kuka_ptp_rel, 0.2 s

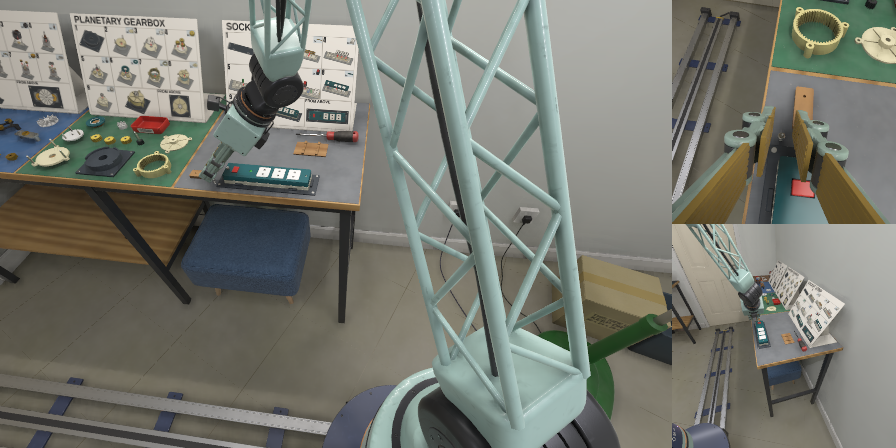R joints -9 34 120 -90 -32 -137, 762 300 50, 28 58 -76, 90 -44 0, 24. Torso joints 18. Base. Camera 53 186 590, 61 -20 -77, -32 -95 0

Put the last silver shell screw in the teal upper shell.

PTP_REL {A1 -0.01, A2 0.63, A3 0.13, A4 1.23, A5 0.00, A6 -1.44}
